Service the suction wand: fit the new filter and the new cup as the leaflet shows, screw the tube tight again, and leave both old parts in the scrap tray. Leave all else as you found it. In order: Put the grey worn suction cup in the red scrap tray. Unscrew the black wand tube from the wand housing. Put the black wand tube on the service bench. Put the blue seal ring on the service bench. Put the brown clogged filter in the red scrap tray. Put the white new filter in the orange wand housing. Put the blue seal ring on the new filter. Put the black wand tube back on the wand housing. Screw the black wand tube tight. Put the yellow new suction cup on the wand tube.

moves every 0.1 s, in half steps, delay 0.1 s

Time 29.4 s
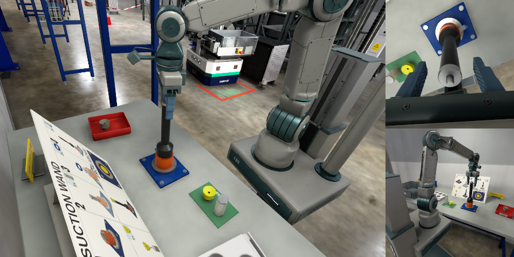C536 R488580383500600500470500595066e572498392

hold
hold
R500500500500500500460
R500500500500500500460
R500500500500500500460
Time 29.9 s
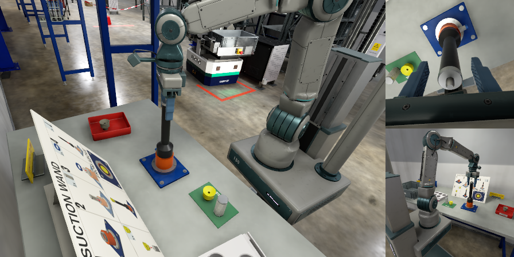C536 R488581383500600500470500595045e572498392

R500500500500500500470
hold
R500500500
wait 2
R500500500500466500500
R500498500500430498500
R500498500500404498500
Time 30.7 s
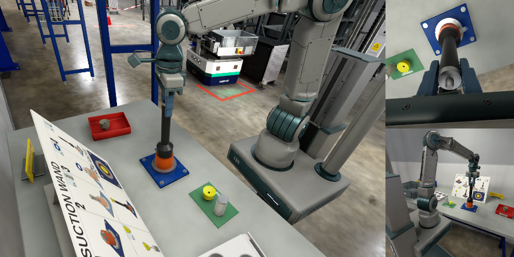C536 R488581384500600500455500589028e572498392

R500498500500392500500
R500498500500386500500
R500498498500386498500
R500498498500386498500
R500498498500386498500
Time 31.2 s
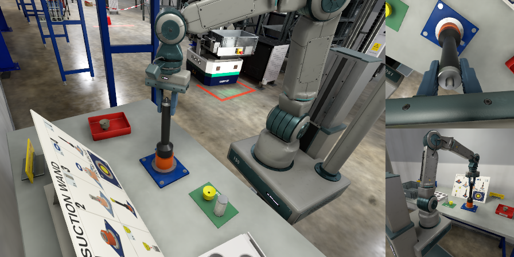C536 R488581384500600500401500512028e571498393

R500498498500386498500
R502498498500386498500
R502498498502384498500
R502498500502384498500
R502498500502386498500
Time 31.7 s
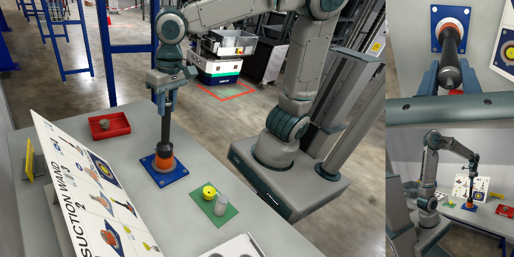C536 R487580384500600500440499420028e571498394

R502498500502386498500
R502498500502386498500
R502498500502386498500
R502498500502386500500
R500498500502386500500
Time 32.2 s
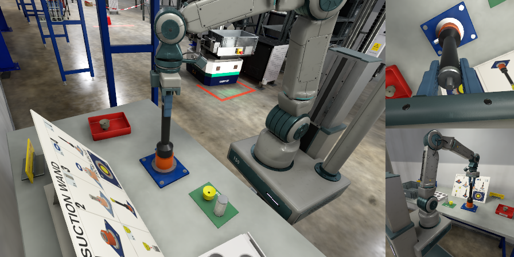C536 R487580383500600500539500408028e571498395

R500498500502386500500
R500498500502386500500
R500498500500384500500
R500498500500384500500
R500498500500386500500
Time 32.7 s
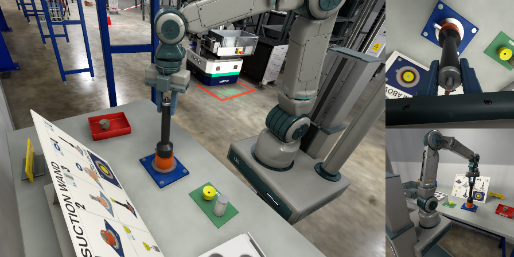C536 R488580383500600500599500488028e570498396

R500498500500386500500
R498498500500386500500
R498498500500386500500
R498498500500386500500
R498498500500392500500
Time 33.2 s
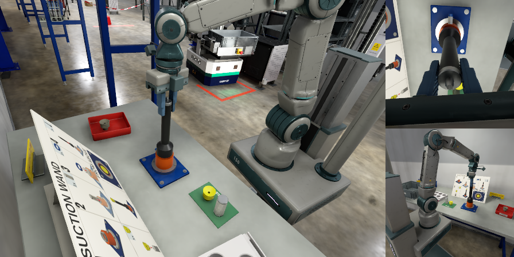C536 R488580383500600500560500580028e571498397

R498498500500428500500
R498498500500466500500
R498498498500486500500
R498498498500490500500
R498498500500492500500
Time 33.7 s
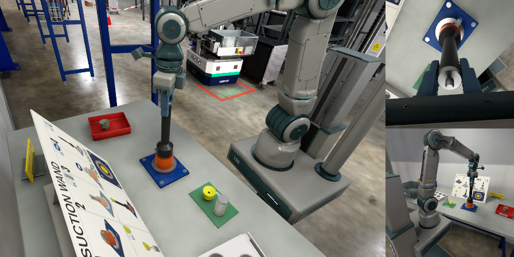C536 R488580383500600500518500598028e571497397

R498498500500492500500
R498498500500490500500
R498498500500490500500
R498498498500490500500
R498498498500492500500
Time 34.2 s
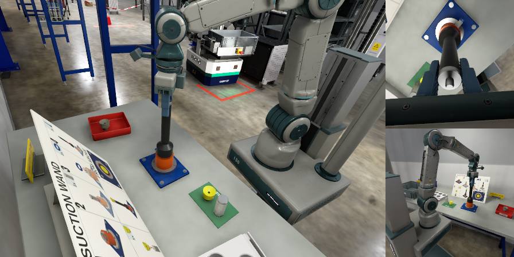C536 R488580383500600500509500600028e571497397

R498498498500492500500
R498498498500490500500
R498498498500490500500
R498498498500490500500
R498498498500492500500
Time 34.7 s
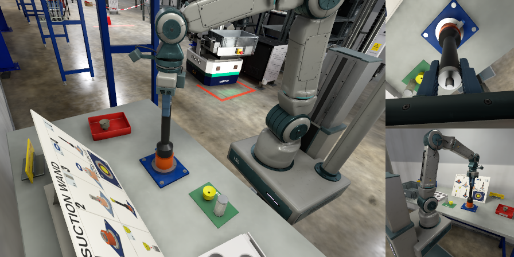C536 R488580383500600500500500600028e571497397

R498502498500492498500e492500510
R498502498500490498500e491500522
R498502500500490498500e491502528
R498500498498490500500e493502530
R498502498500492500500e491502530
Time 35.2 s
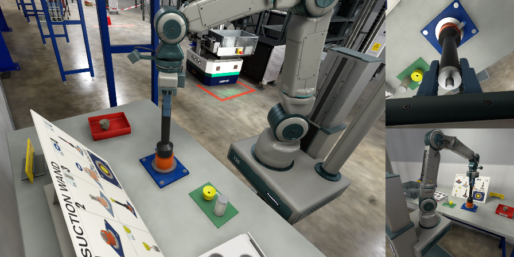C536 R488580383500600500490500600028e570497401

R498502498500492498500e489504532
R498500498498490500500e491504534
R498498498498486500500e489506544
R498498498498476500500e482510563
R498498498498470500500e474518581
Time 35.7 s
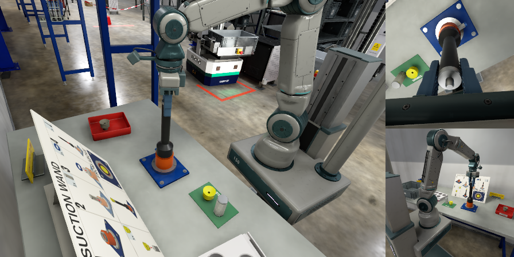C536 R488580383500600501479499598028e568498410

R498496498498466500500e469524589
R498496498496466500500e465532589
R498496498496476500500e472526565
hold
hold
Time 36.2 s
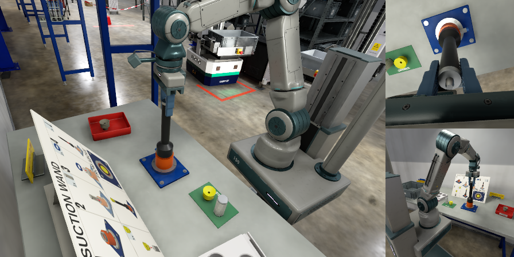C536 R488580384500600501454499589028e561504429

hold
R498496498498500500516
hold
hold
hold
